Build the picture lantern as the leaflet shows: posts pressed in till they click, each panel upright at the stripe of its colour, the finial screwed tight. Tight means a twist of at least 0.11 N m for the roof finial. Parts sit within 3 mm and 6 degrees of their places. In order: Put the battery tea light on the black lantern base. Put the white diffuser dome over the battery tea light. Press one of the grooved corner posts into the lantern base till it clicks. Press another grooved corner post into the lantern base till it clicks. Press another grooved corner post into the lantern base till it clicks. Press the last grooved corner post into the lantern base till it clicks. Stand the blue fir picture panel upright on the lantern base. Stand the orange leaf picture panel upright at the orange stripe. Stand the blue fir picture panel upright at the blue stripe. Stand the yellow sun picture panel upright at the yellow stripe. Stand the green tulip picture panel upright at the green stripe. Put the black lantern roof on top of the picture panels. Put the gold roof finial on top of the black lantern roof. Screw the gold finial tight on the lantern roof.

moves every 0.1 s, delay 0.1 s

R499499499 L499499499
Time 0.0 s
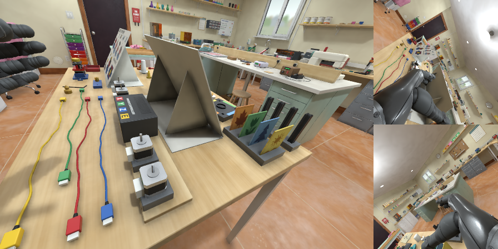C533 R586501291456509589587482545096t515488623i521606624m504606625r487607622l472604602e635560250 L459505290578483560558488420096t515512623i521394624m504394625r487393622l472396602e388571247 E482514

R499497498 L499497498
R500493497e500495499 L500493497e504498501
R500488496501500500500e500491498 L500488496501500500500e507495500
R501482495e500487498 L501483496e509492496
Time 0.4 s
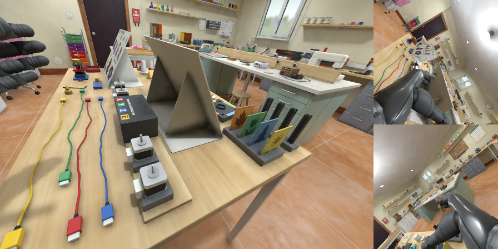C533 R585501292455508589587482545096t515488623i521606624m504606625r487607622l472604602e635560251 L458505290578483560558488420096t515512623i521394624m504394625r487393622l472396602e389572249 E482514

R502477492502500500500e500482497 L500480496e509489493
R504466485503500501500e502474494 L500475497501500500500e510485491
R506459478505500502500e503469490 L499473497e510483491
R507452473506500502500e505463487 L499469498e510478493
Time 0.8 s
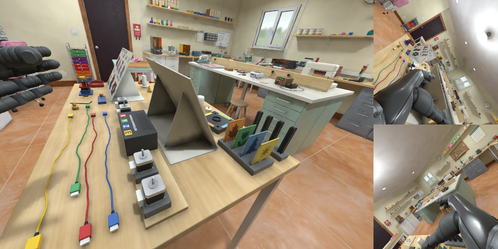C529 R585501296455504589587482545096t515488623i521606624m504606625r487607622l472604602e633563257 L456508297578482560559489420096t515512623i521394624m504394625r487393622l472396602e390579253 E482514

R506457475505500502500e504467488 L499472499e509479492
R505464478504500501500e503471490 L500476499e508482491
R504468481504500501500e503475491 L499479500e507484490
R504466481504500501500e503475491 L499477499e507482491
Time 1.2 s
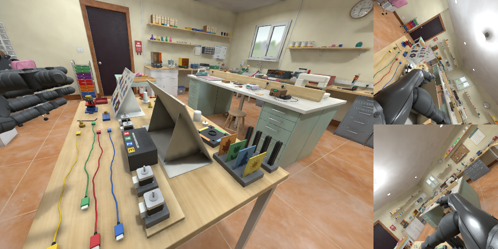C525 R584498295454498589587480544096t515488623i521606624m504606625r487607622l472604602e632563262 L453511305578482560559489420096t515512623i521394624m504394625r487393622l472396602e391584257 E482514

R505465481504500501500e503473490 L499476499e507482491
R505465481504500501500e503473490 L499475499e508480491
R505466481504500501500e503473491 L499475499e507480491
R504468483504500501500e502475492 L498477499e507481491
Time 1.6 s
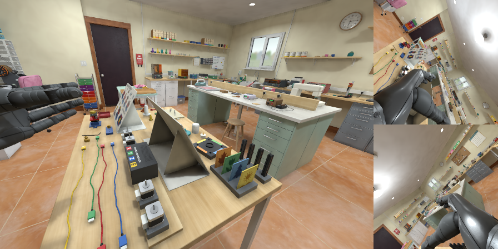C522 R584497296454492588588479544096t515488623i521606624m504606625r487607622l472604602e631565266 L451514312578482560559489420096t515512623i521394624m504394625r487393622l472396602e391588261 E482514

R504468484504500501500e502474492 L498477500e507481492
R503470485503500501500e502475493 L498478501e507481492
R503469485503500501500e502474493 L499477501e507480494
R503471486503500501500e502476493 L499478500e506481494
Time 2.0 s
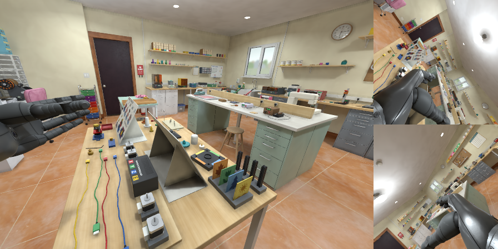C520 R584496296454487588588479543096t515488623i521606624m504606625r487607622l472604602e630566269 L449516318578482561560489420096t515512623i521394624m504394625r487393622l472396602e392592264 E482514

R502471488503500501500e502476493 L498478500e506480494
R502472488503500501500e502476494 L498478501e506480495
R502473489e502477495 L498479501e506481496
R502474490502500500500e502478495 L498479501e506481496
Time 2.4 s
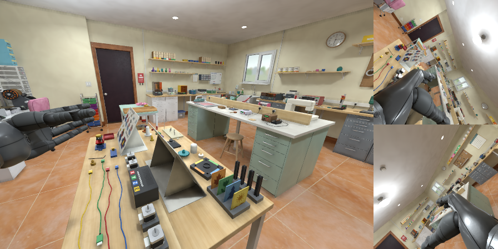C518 R584495296454483587588478542096t515488623i521606624m504606625r487607622l472604602e629566272 L447517323577482561560489421096t515512623i521394624m504394625r487393622l472396602e393595266 E482514

R501474491502500500500e502477495 L498479501499500500500e506481496
R501473491502500501500e501477496 L498478501e506480496
R501472491502500501500e501475496 L498477500e506479497
R501474492e501476496 L498478501e506481497
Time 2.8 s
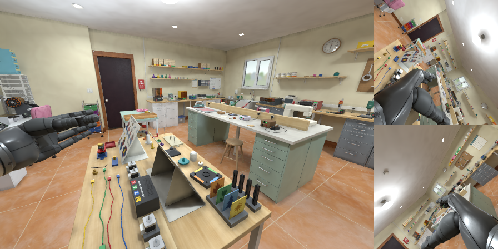C516 R584495297454481587588478542096t515488623i521606624m504606625r487607622l472604602e628567274 L446519327578483561560488421096t515512623i521394624m504394625r487393622l472396602e394597269 E482514

R500473493502500500500e501475496 L498477501e506479498
R500472494e501475496 L498476501e506479499
R500473495e501476497 L498477501e506480499
R500474495501500500500e501476497 L498478501e507481500
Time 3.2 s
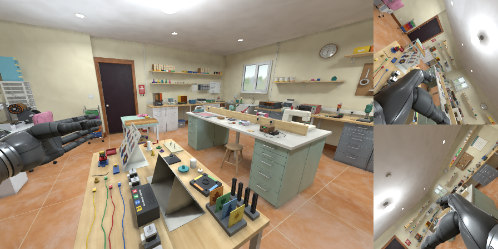C515 R584495297454479586588477541096t515488623i521606624m504606625r487607622l472604602e628568275 L445520331577483561560488421096t515512623i521394624m504394625r487393622l472396602e395599271 E482514

R500477496e500478499 L498480501e507482500
R499479497e500481500 L498482501e508484500
R499485499e499485502 L498487501e507489498
R498489500e499490502 L498490501e508493500
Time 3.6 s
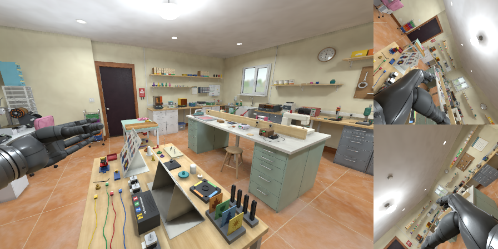C514 R584496297454478586588477541096t515488623i521606624m504606625r487607622l472604602e627569277 L444522332577483561560488421096t515512623i521394624m504394625r487393622l472396602e398602272 E482514

Le506498501
R498497500
hold
L499498499
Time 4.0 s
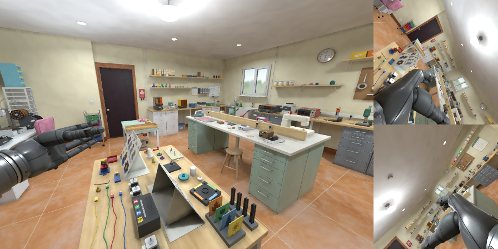C514 R584497297454478586588477541096t515488623i521606624m504606625r487607622l472604602e627569277 L444523333577483561560488421096t515512623i521394624m504394625r487393622l472396602e399603272 E482514

hold
hold
hold
R496499502500498500500
R491500505499495501500
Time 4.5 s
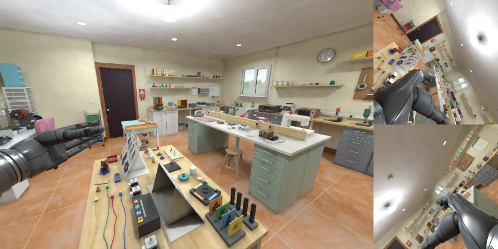C514 R583497297454478586588477542096t515488623i521606624m504606625r487607622l472604602e627570277 L444523333577483561560488421096t515512623i521394624m504394625r487393622l472396602e399603273 E482514

R483501508497491501500
R476503512496487502500
R470505514494482503500
R463509517492477505500
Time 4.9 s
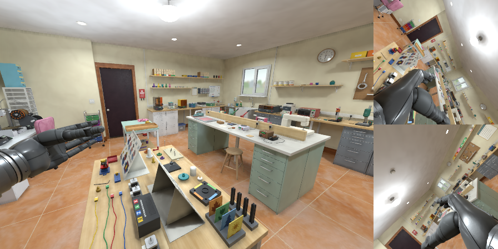C514 R575498301441481578580482557096t515488623i521606624m504606625r487607622l472604602e627570278 L444523333577483561560488421096t515512623i521394624m504394625r487393622l472396602e399603273 E482514

R457512516489473507500
R452515515485469510500e499509502
R449517511481466514500e499508500
R447519506476463518500e499510500
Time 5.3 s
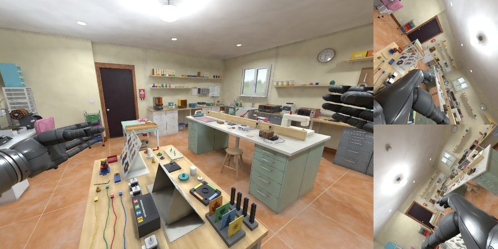C514 R557504306416483552552505585096t515488623i521606624m504606625r487607622l472604602e626573279 L444523333577483561560488421096t515512623i521394624m504394625r487393622l472396602e399603273 E482514

R448519500471461522500e498512501
R451517495465460527500e497513501
R456513492458460531500e498514500
R463507490452461534500e498514499
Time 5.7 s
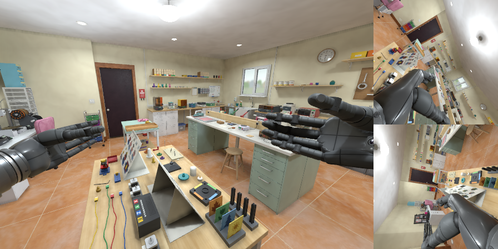C514 R537510304407466516495553585096t515488623i521606624m504606625r487607622l472604602e625578279 L444523333577483561560488421096t515512623i521394624m504394625r487393622l472396602e399603272 E482514

R472500492445461537500e498515498
R482493497439463539500e498515497
R492489507434465541500e498516495
R501488519431468541500e498517494
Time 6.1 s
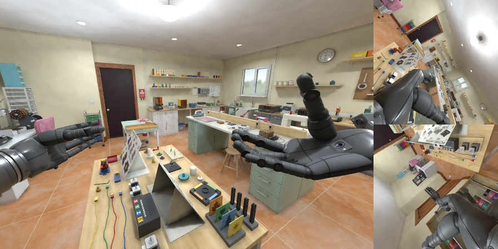C514 R531507303430431516432572510096t515488623i521606624m504606625r487607622l472604602e625583278 L444523333577483561560488421096t515512623i521394624m504394625r487393622l472396602e399603273 E482514

R509491533426470542500e498518493
R515497548424471542500e498519493
R520507561422474543500e498517491
R522522569423477543500e498516489
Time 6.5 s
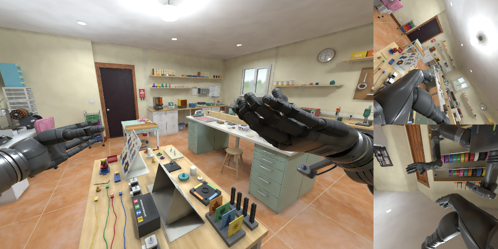C514 R537507322455439565421494440096t515488623i521606624m504606625r487607622l472604602e624589275 L444523333577483561560488421096t515512623i521394624m504394625r487393622l472396602e399603273 E482514

R523539573423480543500
R522555572426484542500
R520569568427488541500
R517581560430491540500
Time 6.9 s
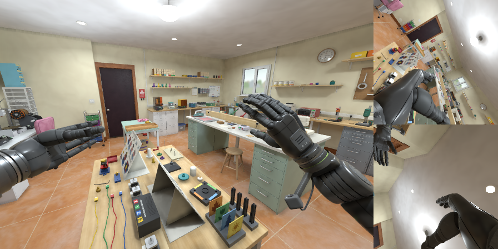C514 R546529351455498589465409480096t515488623i521606624m504606625r487607622l472604602e624595270 L444523333577483561560488421096t515512623i521394624m504394625r487393622l472396602e399603272 E482514

R514589547434495537500
R512594535437498535500
R509594522441501531500e501505486
R506589510447504528500e501504487
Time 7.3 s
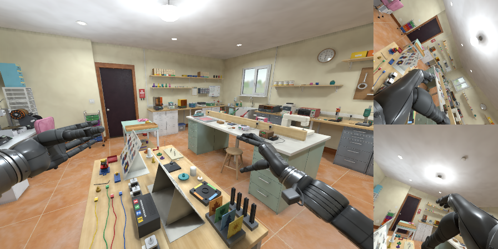C514 R551566366440542568510420558096t515488623i521606624m504606625r487607622l472604602e623599264 L444523333577483561560488421096t515512623i521394624m504394625r487393622l472396602e399603272 E482514

R504582500452505524500
R502573493458506520500
R501562489463506516500
R500551487470505512500e501500494
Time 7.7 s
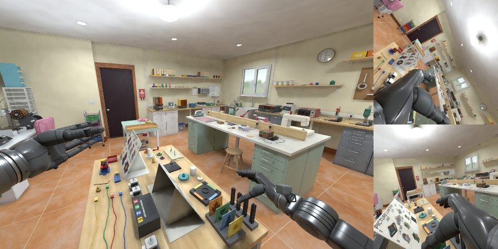C514 R552597363429555543533472590096t515488623i521606624m504606625r487607622l472604602e623601260 L444523333577483561560488421096t515512623i521394624m504394625r487393622l472396602e399603272 E482514

R500539488477504509500
R499528490483503506500
R499515493490502503500
hold
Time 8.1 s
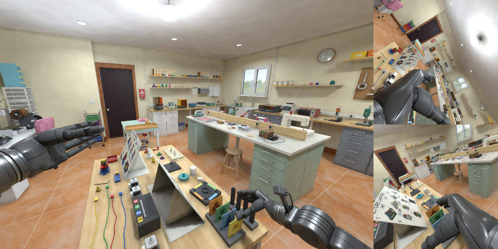C514 R552609359425557532539499592096t515488623i521606624m504606625r487607622l472604602e623601258 L444523333577483561560488421096t515512623i521394624m504394625r487393622l472396602e399603272 E482514

R499500499499500500500
hold
hold
hold
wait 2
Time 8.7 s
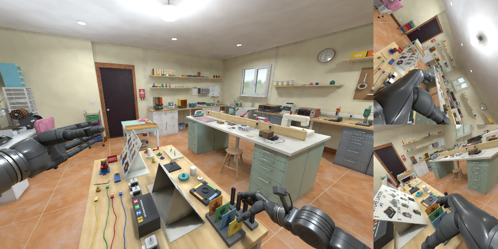C514 R552610359424557532539500592096t515488623i521606624m504606625r487607622l472604602e623601258 L444523333577483561560488421096t515512623i521394624m504394625r487393622l472396602e399603272 E482514

R498498499
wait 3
E499507
E496530
E491562
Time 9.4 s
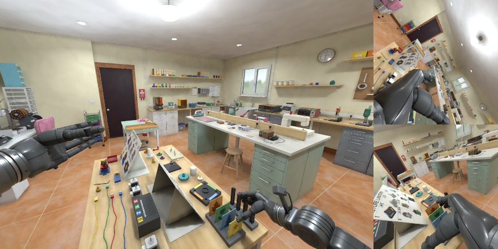C515 R552609359424557532539500592096t515488623i521606624m504606625r487607622l472604602e623601259 L444523333577483561560488421096t515512623i521394624m504394625r487393622l472396602e399603272 E482515

E487594
E485610
E486605
E489579
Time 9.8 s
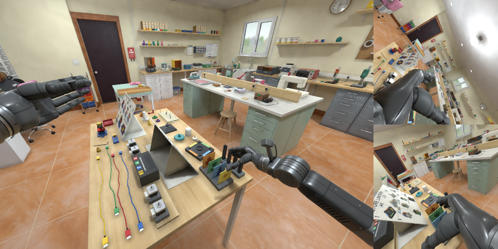C535 R545601363423557528534500594096t515488623i521606624m504606625r487607622l472604602e622593266 L439514331574483565564488424096t515512623i521394624m504394625r487393622l472396602e397595269 E479536

hold
hold
hold
hold
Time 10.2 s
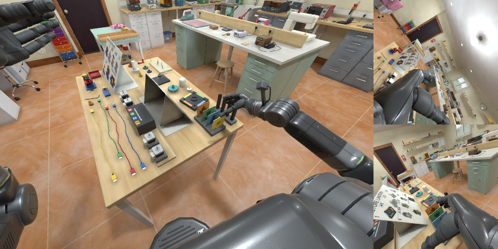C548 R541597366422557526531500595096t515488623i521606624m504606625r487607622l472604602e620588272 L436510331572483567566488426096t515512623i521394624m504394625r487393622l472396602e396590268 E478548

hold
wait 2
B500499501
B499494504
B498487508
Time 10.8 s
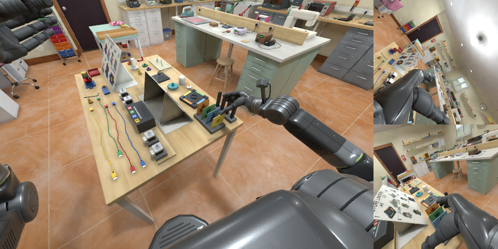C548 R541597366422557526531500595096t515488623i521606624m504606625r487607622l472604602e621588273 L436510332572483567566488426096t515512623i521394624m504394625r487393622l472396602e396590268 E477548

R501499500 B498479513
B497473517
B497466522
B496460525
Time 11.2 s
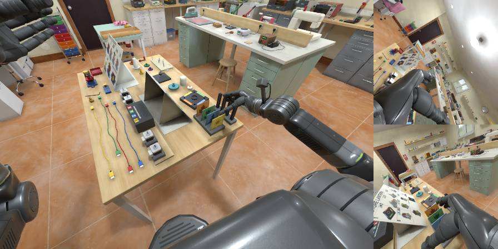C548 R541597366422557526531500595096t515488623i521606624m504606625r487607622l472604602e623588274 L436510332572483567566488426096t515512623i521394624m504394625r487393622l472396602e398590268 E477548

B496454529
B495450532
B495445536
B495441538
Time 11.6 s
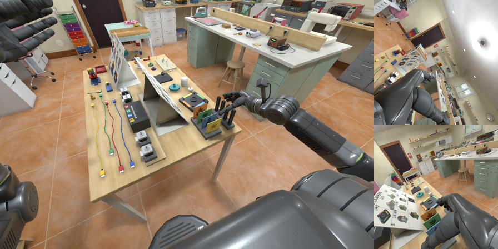C548 R541597366422557526531500595096t515488623i521606624m504606625r487607622l472604602e623588275 L436510332572483567566488426096t515512623i521394624m504394625r487393622l472396602e398590267 E477548

B495437540
B495436540
B495435541
B495434542
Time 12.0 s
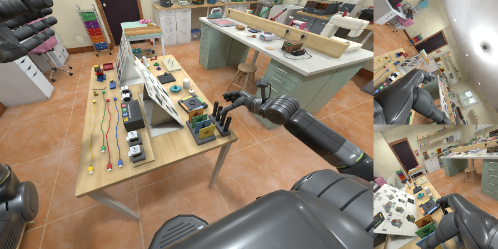C548 R541597366422557526531500595096t515488623i521606624m504606625r487607622l472604602e623588275 L436510332572483567566488426096t515512623i521394624m504394625r487393622l472396602e398590268 E477548

B494433543
B494434542
B494436541
B495439539
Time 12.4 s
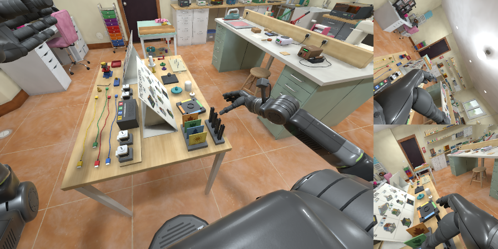C548 R541597366422557526531500595096t515488623i521606624m504606625r487607622l472604602e623588275 L436510332572483567566488426096t515512623i521394624m504394625r487393622l472396602e398590267 E477548

B495441537
B495445535
B496450532
L497500499500500499500 B496455529
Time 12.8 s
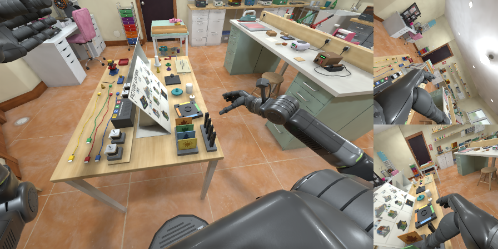C548 R540597366422557526531500595096t515488623i521606624m504606625r487607622l472604602e621588274 L436510331572483567566488426096t515512623i521394624m504394625r487393622l472396602e397590267 E477548

L496500499 B496460526
B496467521
L498499499500500500500 B497473517
B498480513
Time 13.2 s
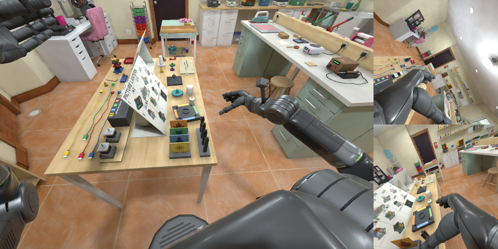C548 R540597366422557526531500595096t515488623i521606624m504606625r487607622l472604602e621588273 L435510331572482567566488426096t515512623i521394624m504394625r487393622l472396602e396590267 E477548

B499488508
B500494504
B498495503
B494492506
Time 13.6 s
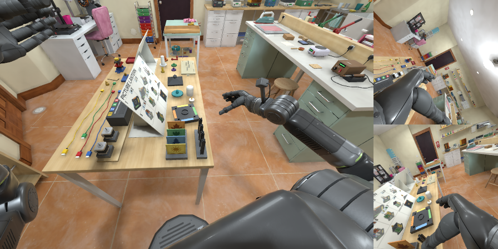C548 R540597366422557526531500595096t515488623i521606624m504606625r487607622l472604602e620588272 L435510331572483567566488426096t515512623i521394624m504394625r487393622l472396602e395590267 E477548

B488485512
B482477518
B477470523
B473463528
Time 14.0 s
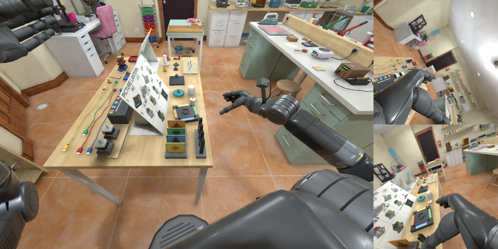C548 R542596366422558526531500595096t515488623i521606624m504606625r487607622l472604602e624588272 L436510331572482567566487426096t515512623i521394624m504394625r487393622l472396602e399590266 E477548

B470458533
B467453537
B464449539
B461445542
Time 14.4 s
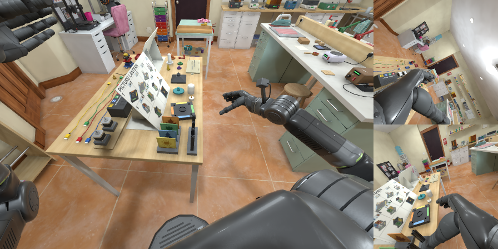C548 R541597366422557526531500595096t515488623i521606624m504606625r487607622l472604602e624588273 L436510332572483567566488426096t515512623i521394624m504394625r487393622l472396602e399590266 E477548

B459442545
B458440546
B458439546
B457438547
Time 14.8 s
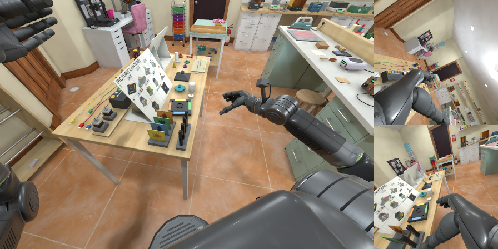C548 R541596367422557526531500595096t515488623i521606624m504606625r487607622l472604602e624588274 L436510332572483567566488426096t515512623i521394624m504394625r487393622l472396602e399590266 E477548

B458440547
B458441546
B460443544
B462446542
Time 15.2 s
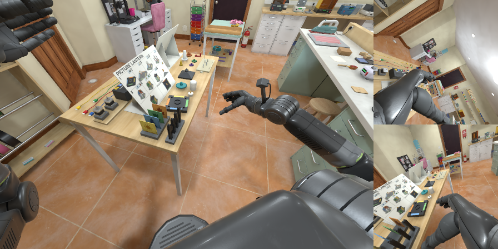C548 R541597366422557526531500595096t515488623i521606624m504606625r487607622l472604602e623588273 L436510332572483567566488426096t515512623i521394624m504394625r487393622l472396602e399590266 E477548

B465451538
B468455534
B472462529
B477468525
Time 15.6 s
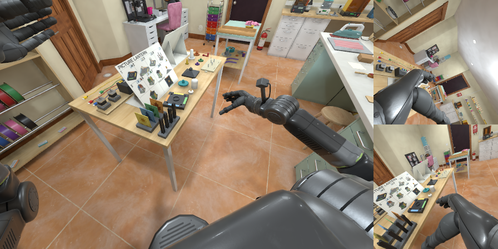C548 R540597366422557526531500595096t515488623i521606624m504606625r487607622l472604602e621588273 L435510331572483567566488426096t515512623i521394624m504394625r487393622l472396602e396590267 E477548

B481473521
B486481515
B490488510
B496494505
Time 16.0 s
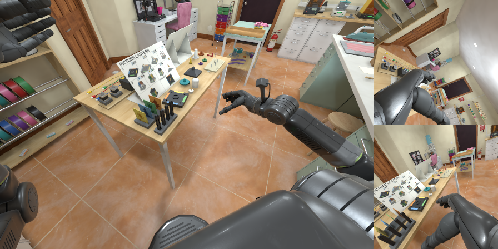C548 R540597366422557526531500595096t515488623i521606624m504606625r487607622l472604602e620588273 L435510331572483567566488426096t515512623i521394624m504394625r487393622l472396602e395590267 E477548

B500495503
B503492506
B505485511
B507477515
